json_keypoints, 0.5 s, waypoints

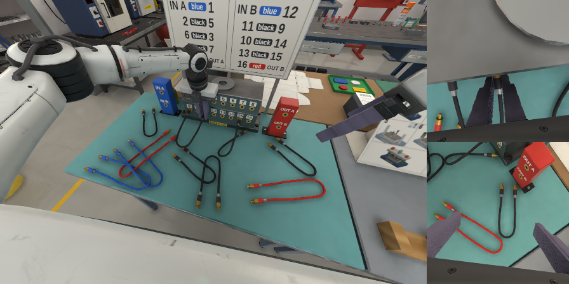R 445 -253 1107, 26 23 -94, 67 -75 0, 128. L 619 142 925, 17 -2 -99, -11 -99 0, 15. Base. Head 10 52. Camera 144 13 1356, 61 11 -79, 17 -98 0
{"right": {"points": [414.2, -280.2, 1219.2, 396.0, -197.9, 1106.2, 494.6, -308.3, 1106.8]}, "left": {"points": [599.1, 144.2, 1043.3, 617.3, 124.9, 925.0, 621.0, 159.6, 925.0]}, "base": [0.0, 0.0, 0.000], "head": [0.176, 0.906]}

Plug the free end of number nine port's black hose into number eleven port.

{"right": {"points": [414.6, -280.3, 1219.0, 396.3, -197.9, 1106.0, 494.9, -308.3, 1106.6]}, "left": {"points": [605.4, 143.9, 1044.1, 625.6, 132.0, 926.0, 627.7, 151.9, 926.1]}, "head": [0.175, 0.905]}
